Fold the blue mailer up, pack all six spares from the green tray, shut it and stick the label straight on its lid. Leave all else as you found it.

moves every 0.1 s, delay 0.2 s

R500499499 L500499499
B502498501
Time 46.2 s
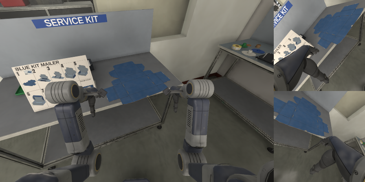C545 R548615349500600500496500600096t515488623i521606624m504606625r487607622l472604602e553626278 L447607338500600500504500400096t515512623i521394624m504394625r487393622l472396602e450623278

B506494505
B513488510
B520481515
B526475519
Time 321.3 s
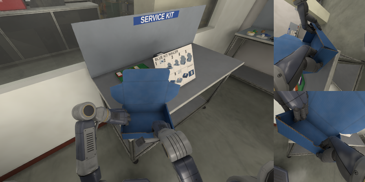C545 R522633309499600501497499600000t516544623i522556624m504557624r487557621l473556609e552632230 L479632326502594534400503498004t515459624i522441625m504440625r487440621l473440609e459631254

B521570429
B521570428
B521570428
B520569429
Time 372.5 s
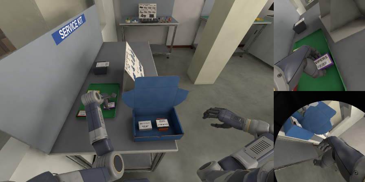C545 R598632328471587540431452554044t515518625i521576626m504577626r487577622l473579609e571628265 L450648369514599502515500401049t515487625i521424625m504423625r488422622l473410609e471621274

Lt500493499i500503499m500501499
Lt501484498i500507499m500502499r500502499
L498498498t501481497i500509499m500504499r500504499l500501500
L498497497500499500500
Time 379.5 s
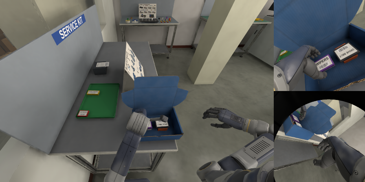C545 R597632328471587540431452554044t515518625i521576626m504577626r487577622l473579609e571628265 L509637330513599501505500400070t515496624i521411625m504411625r487411622l472410609e472628244

L456485498
L449494497
L447498497
L449499498t500499500r500501500l499500500
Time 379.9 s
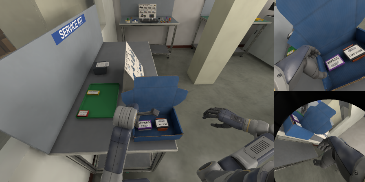C545 R597632328471587540431452554044t515518625i521576626m504577626r487577622l473579609e570628265 L496626329514599501505500400070t515496624i521411625m504411625r487411622l473409609e474627247

L451500504500501502500i500501500m500501500
L452501511499502503500i501500500m501500500r500502500l500501500
L453502518500503504500t500495500i500503500m500502500e509493524
L454503523500504505500t500497500i500503500m500503500r500502500l500501500
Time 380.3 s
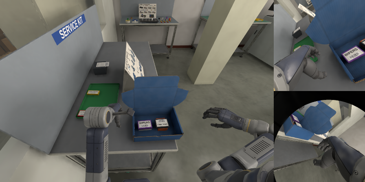C545 R597631328471587540431452554044t515518625i521576626m504577626r487577622l473579609e571628266 L474626330512599501505500400069t515495624i521411625m504411625r487411622l472410609e468629249

L455503524500504506500t500496500m500501500
L455503525500504506500t500491500i500505500m500503500r500502500l499499499
L458503528501503505500t500497500i500501500m500501500l499498499
L463503532501502504500t500493500i500505500m500504500l499497499
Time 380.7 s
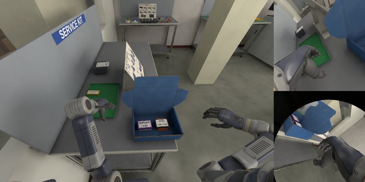C545 R597632328471587540431452554044t515518625i521576626m504577626r487577622l473579609e571628265 L453627340506600499499499400063t515492624i521414625m504413625r487413622l474415610e471626261

L470505538t500504500i500499500m500501500
L475507543501501501500i500499500
L477508546e492479534
L477507547501500501500e490477534
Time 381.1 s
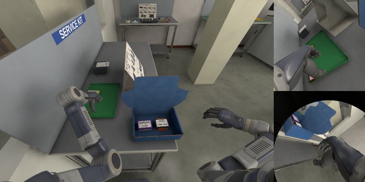C545 R598631328471587540431452554044t515518625i521576626m504577626r487577622l473579609e571628265 L437629355501600499495499400054t515486625i521418625m504416625r487414622l474417611e469620277

L478507548
L480507548
L481508545
L483511540
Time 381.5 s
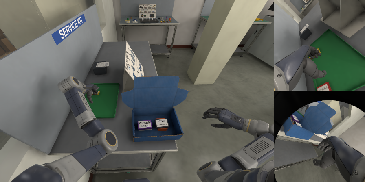C545 R598632328471587540431452554044t515518625i521576626m504577626r487577622l473579609e571628265 L426633376500600499495499400059t515490624i521416625m504416625r487414622l474417611e463610293

L486515535
L488517530
L492517521
L496516513
